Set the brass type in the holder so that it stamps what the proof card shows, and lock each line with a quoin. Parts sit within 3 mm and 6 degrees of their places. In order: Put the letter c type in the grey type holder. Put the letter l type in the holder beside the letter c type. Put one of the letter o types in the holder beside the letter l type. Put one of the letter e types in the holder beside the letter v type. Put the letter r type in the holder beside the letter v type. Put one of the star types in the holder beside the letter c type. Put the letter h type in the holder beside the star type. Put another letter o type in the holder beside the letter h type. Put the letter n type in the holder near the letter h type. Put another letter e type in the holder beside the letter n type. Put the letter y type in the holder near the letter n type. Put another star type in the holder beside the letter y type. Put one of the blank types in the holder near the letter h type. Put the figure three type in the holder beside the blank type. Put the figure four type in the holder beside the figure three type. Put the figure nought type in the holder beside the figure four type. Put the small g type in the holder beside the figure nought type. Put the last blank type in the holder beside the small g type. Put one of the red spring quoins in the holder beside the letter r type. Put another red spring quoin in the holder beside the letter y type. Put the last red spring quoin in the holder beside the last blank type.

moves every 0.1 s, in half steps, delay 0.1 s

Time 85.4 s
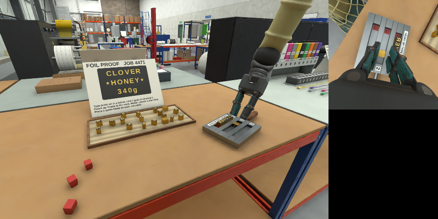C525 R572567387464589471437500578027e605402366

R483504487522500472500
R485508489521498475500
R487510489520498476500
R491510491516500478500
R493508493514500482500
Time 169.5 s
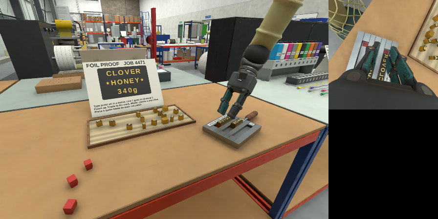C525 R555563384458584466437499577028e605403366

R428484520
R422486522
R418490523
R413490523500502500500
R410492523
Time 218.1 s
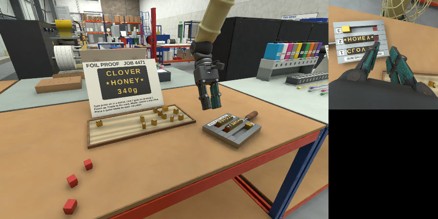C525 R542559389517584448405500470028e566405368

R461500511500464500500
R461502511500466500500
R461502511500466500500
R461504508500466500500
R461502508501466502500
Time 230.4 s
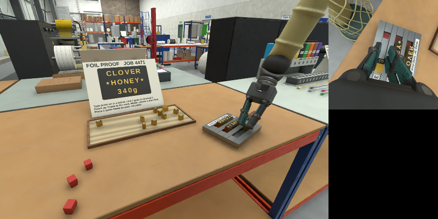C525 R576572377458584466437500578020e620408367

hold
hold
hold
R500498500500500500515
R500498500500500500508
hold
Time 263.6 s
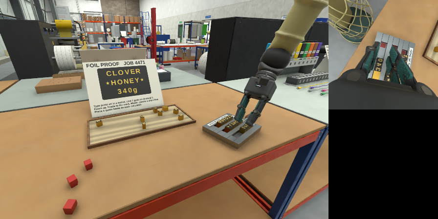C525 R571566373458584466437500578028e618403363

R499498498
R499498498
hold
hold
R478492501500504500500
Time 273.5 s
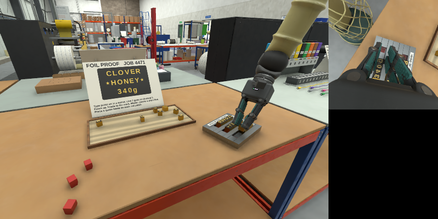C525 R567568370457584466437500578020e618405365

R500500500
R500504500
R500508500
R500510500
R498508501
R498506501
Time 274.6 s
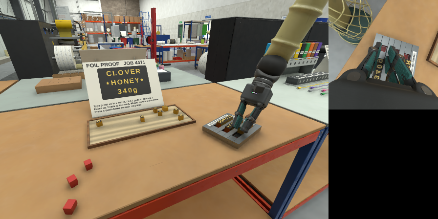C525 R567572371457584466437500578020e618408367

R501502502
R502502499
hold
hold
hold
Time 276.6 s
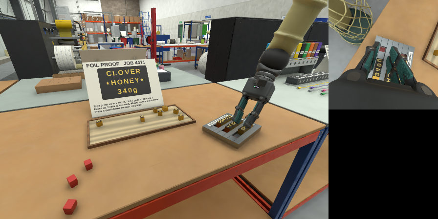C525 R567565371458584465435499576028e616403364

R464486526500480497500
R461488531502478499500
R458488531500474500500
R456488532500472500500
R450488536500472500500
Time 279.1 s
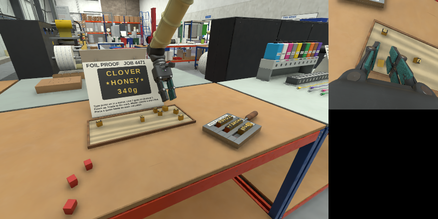C525 R503564423527584452413500450028e539434378

R495510504
R500508500
R499506498
hold
hold
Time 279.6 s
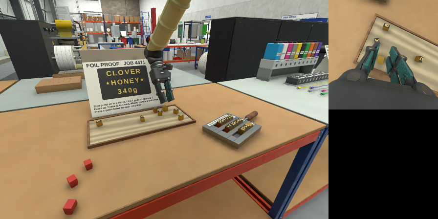C525 R501567424529584454415500448028e536437378

hold
R499508498500498500500
R499516498
R500522497
R500524497
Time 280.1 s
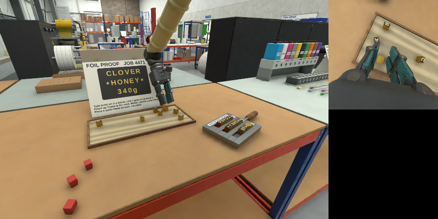C525 R501569424529584454415500447028e535438378

R500520497
R499516498
R499510498
hold
hold
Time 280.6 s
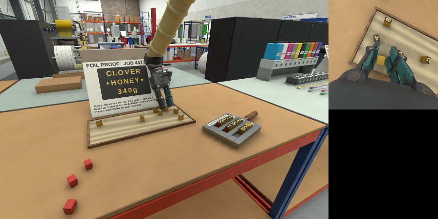C525 R501574424529584454415500447028e534442379

hold
hold
R500500500500500500488
hold
hold
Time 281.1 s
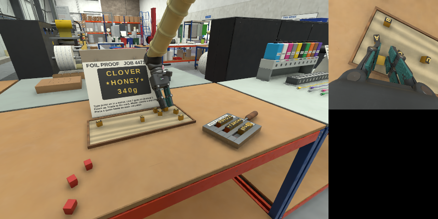C525 R501574424529584454415500447020e534442379

hold
hold
R500500500500500500494
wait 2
R499496498
R499490498
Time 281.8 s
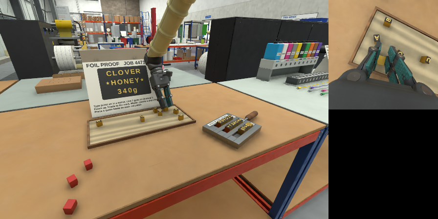C525 R501574424529584454415500447020e534442379

R499480498
R502472499
R502470499
R500470497e513482498
R504474495500502500500
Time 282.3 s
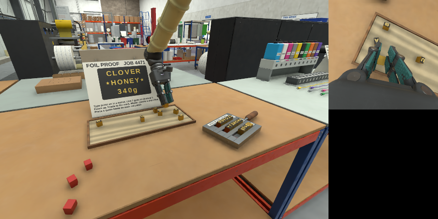C525 R501568424529584454415500447020e535438378

R510478490500506500500
R517482485500512500500
R520488480500516500500
R526492474500518500500
R530492470500520500500
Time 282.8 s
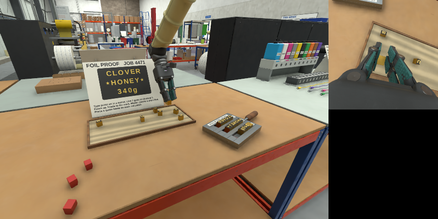C525 R505564420524584452411500455020e540432377

R536492464498524501500
R538492460498526501500
R541492458499528498500
R544492458499530498500
R547494456500532500500
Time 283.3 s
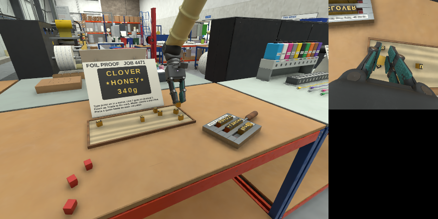C525 R517562409510584447402500481020e553420376

R550494454500532500500
R552494452500534500500
R552494452498534501500
R554496451498536501500
R555496450499536498500
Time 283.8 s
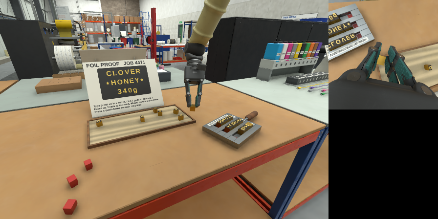C525 R531561396492584446401499514020e571410373

R554498451499534498500
R551500451500534500500
R549502452500534500500
R549500455500534500500
R547500459499532498500
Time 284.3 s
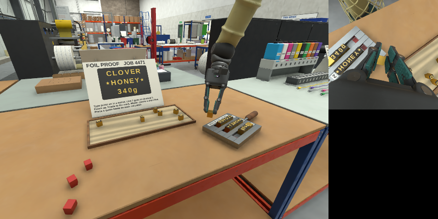C525 R546561383475584452411499546020e589404369

R544500458499530498500
R541500461500528500500
R537500463500526500500
R537502466500524500500
R532504469500522500500
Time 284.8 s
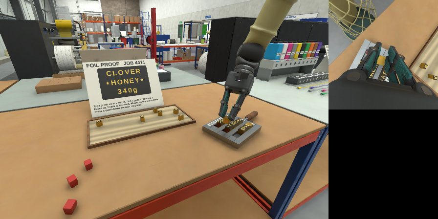C525 R557562372463584460426499568020e605401364

R527504476499518498500
R525504480499514498500
R518506484500512500500
R512506489500508500500
R507512493500504500500
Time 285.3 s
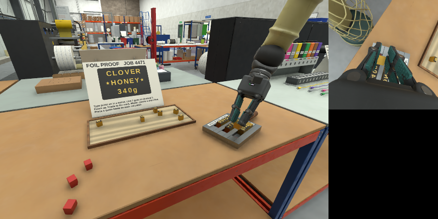C525 R563564367458584465436500577020e615401362

R500520497
R500518500
R500512500
hold
R499500498
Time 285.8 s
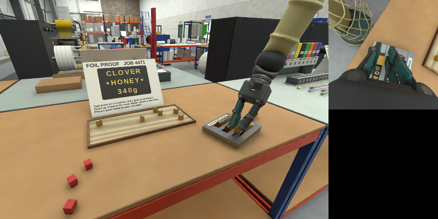C525 R563568367457584465436500577020e616405365

hold
R500500500
hold
R503502500
R504506502
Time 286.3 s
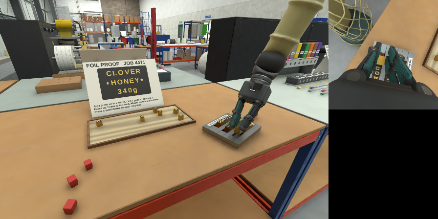C525 R563568367457584465436500577020e616405365

R506508501502502499500
R504508502
R503506500
R502504499
R499504498
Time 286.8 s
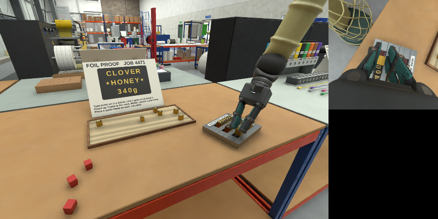C525 R565570368458584466437499578020e617406366

R500506500
R502508499
R502506499
R502504499
R502502499
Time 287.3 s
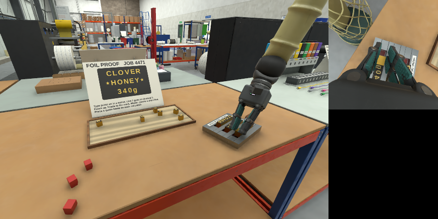C525 R565572368457584466437499578020e618408367

R502502499
hold
hold
hold
R499498498500500500500
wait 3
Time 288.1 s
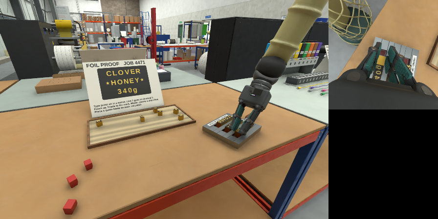C525 R565572368457584466437499578020e618409368

R500500500500500500515
R500500500500500500508
hold
hold
R499498498
R500492500
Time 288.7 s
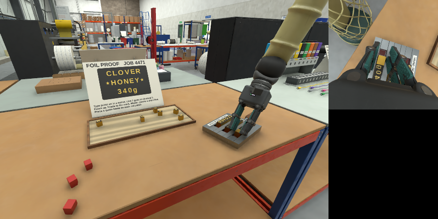C525 R565572368457584466437499578028e618409368

R500480500499500498500
R499468498
R499466498
R500480497
R500494497
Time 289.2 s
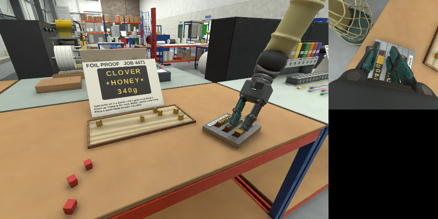C525 R565566368458584466437500578028e616403364

hold
R498500501
hold
hold
R499498498
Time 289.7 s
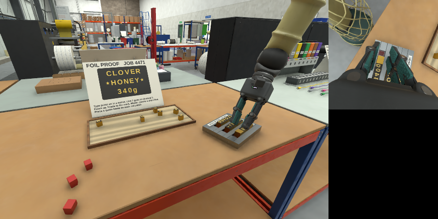C525 R565566368458584466437500578028e616403363

hold
hold
R479494491
R458490486
R444488484
R438490486
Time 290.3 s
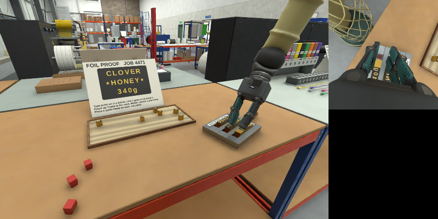C525 R561565367458584466437500578028e614402363

R433490482
R428490478
R422488478501502502500
R416490477
R412492475
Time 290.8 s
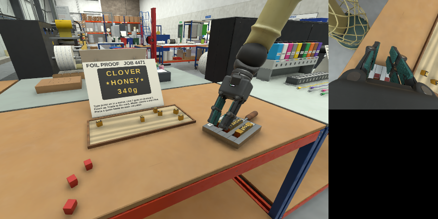C525 R539562361458584466437500578028e600400365

R410494474498502501500
R406494472
R402496470
R399496470501502502500
R398496472
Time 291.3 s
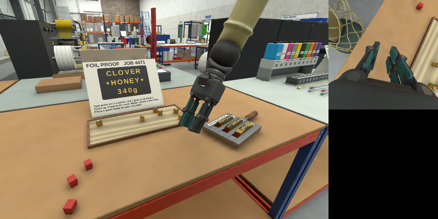C525 R514561353458584466438500578028e583402367

R398498475
R400502474
R400506474
R401508476500502503500
R405508475
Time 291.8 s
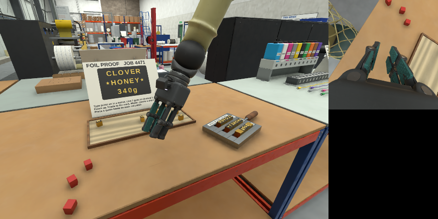C525 R486561346458584466438500579028e562406367

R409506477
R410506479501502502500
R411506480
R417508481
R424510481
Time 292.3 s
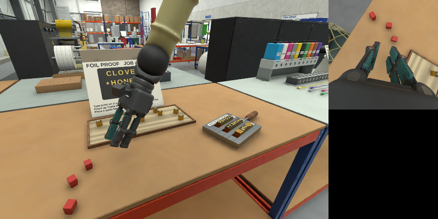C525 R461563340457584467439500579028e542410363

R433508482498502501500
R437506481
R444510481
R452512485
R473512493501502502500
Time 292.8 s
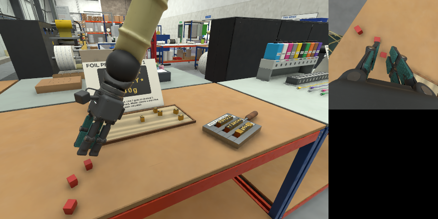C525 R444566334457584467439501579028e528414359

R492510499
R500508500
R500506500
hold
hold
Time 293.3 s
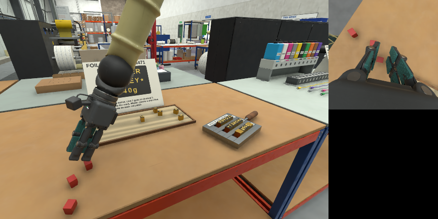C525 R442569334456584467440500580028e527417361

hold
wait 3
R500500500
hold
hold
hold
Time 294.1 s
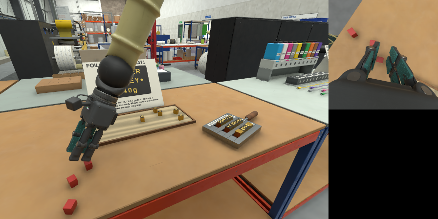C525 R442569334456584467440500580028e527417361

R502508499500498500500
R500516497
R499522498
R498524501
R500522503
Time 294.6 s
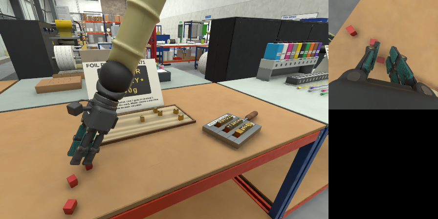C525 R442573334457584467439500579028e526421363

R498516501
R500508500
R500504500
hold
hold
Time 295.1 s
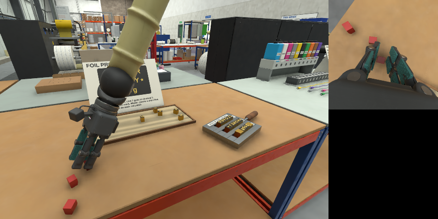C525 R442576334456584467439500579028e526424365

hold
R500498500500500500487
hold
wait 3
R500500497500500500494
hold
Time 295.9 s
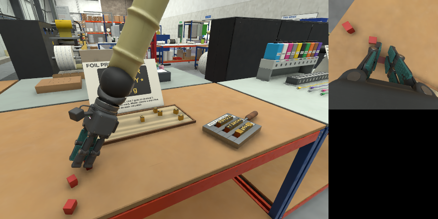C525 R442576334456584467439500579020e526423365

R500500500
hold
hold
R499496498
R500488497
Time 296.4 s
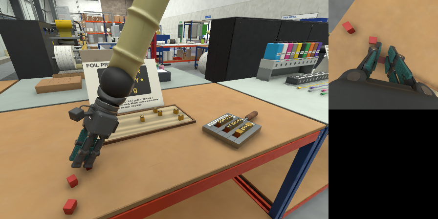C525 R442575334456584467439500579020e526423365

R502476499
R500468500
R500464500
R500462500
R507464503
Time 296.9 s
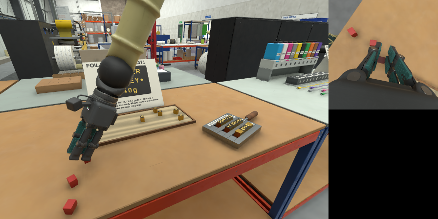C525 R442568334456584467439500580020e527417361

R517470507
R525480511500498500500
R532488516
R540492518
R549492519
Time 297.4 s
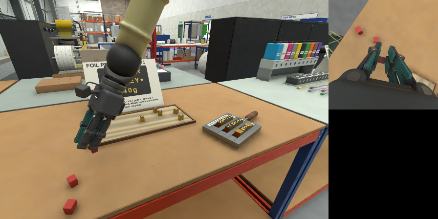C525 R450562337456584467439500579020e535409359

R556492523
R563494526
R564494527
R568494529
R575496532
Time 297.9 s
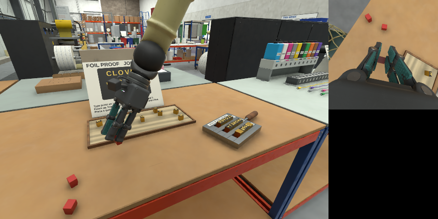C525 R467560345456584467439499579020e550406364

R580498531
R581498533500498497500
R583496533
R585496535
R589496537
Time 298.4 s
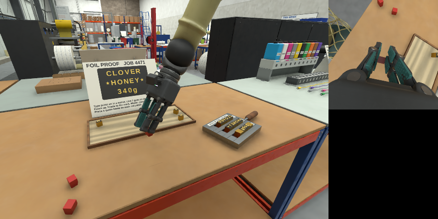C525 R489559354457584467438500579020e567403366

R590498539500498500500
R587498541
R583498539
R580498538
R579500537
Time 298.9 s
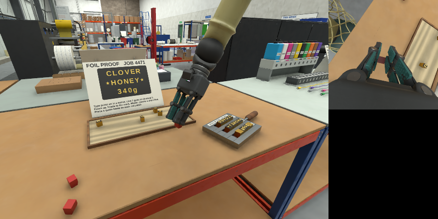C525 R511559364457583466438499578020e582401367

R576502536
R575504535
R573502533500498497500
R568504532
R561506530
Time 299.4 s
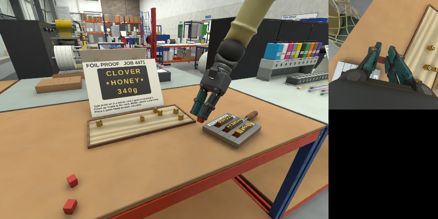C525 R532559373457584466437500578020e594400366

R554506527
R550504525
R542504521
R535504514
R527506510
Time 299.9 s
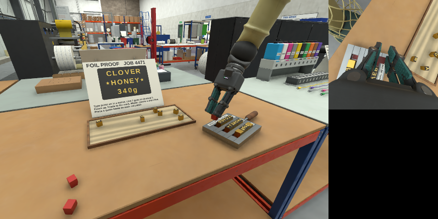C525 R547561380458584466437500578020e602402366

R519506509
R511514505
R503522500
R500520500
R500512500
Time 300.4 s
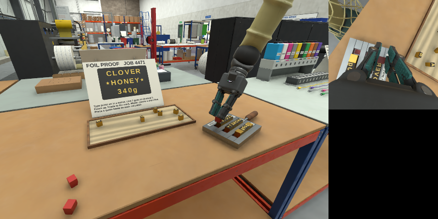C525 R549565382458584466437500578020e603405368

R499504498
hold
hold
hold
hold
R498504497
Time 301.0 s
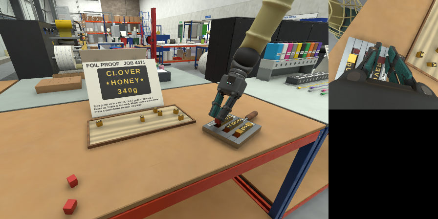C525 R549566382458584466437500578020e604406369

R496508495500498500500
R498510497
R499508498
R500508497
R499508498
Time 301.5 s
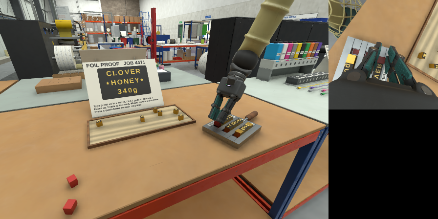C525 R549569381458584465436500577020e603408370

R500506500
R500506500
R500506497
R500508497
R499506498
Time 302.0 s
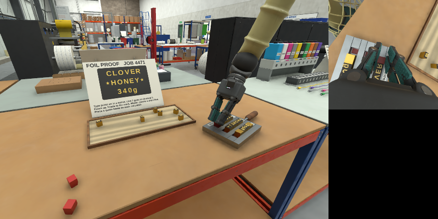C525 R549570381458584466436499577020e604409371

R499506498
R500504497
R500504497
hold
R498502497
